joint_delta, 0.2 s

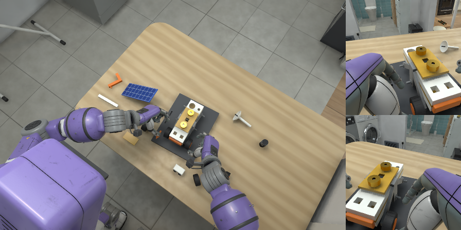R joints 94 55 -88 114 48 -39 78, 515 -83 84, -4 50 -86, 100 9 0, 33, tips 15 13 125, 14 80 126, 6 43 74, -10 40 66. L joints 55 38 -41 120 32 -69 69, 503 58 83, 4 -50 -87, -100 -9 0, 33, tips 15 -14 124, 15 -80 126, 7 -44 74, -10 -40 66. Torso joints 430. Base. Camera 271 -150 1058, 28 19 -94, 58 -82 0

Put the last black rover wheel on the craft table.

R488483500493476489511500t500500500i500500500m500500500r499500500 L489492495489487516500499t500500500i500500500m500500499r500500500 B500500500
